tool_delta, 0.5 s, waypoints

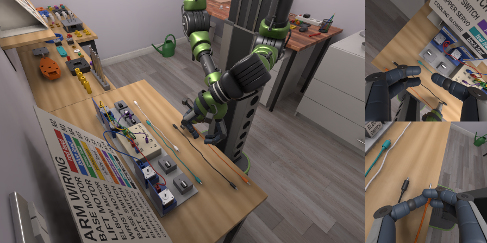R 27 667 703, -38 76 52, 53 -28 80, 0, tips 0 -6 128, 12 3 128, -12 13 132. L 64 474 411, -17 96 -25, -95 -9 29, 17, tips 0 18 130, 12 -17 130, -12 -16 130. Base. Camera 1502, 1 70 72, 100 -2 0

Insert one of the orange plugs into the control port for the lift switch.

R503501497501499501500t500505498i500498499m500489493 L500500500500500500501t500500500i500500500m500500499 B500500500
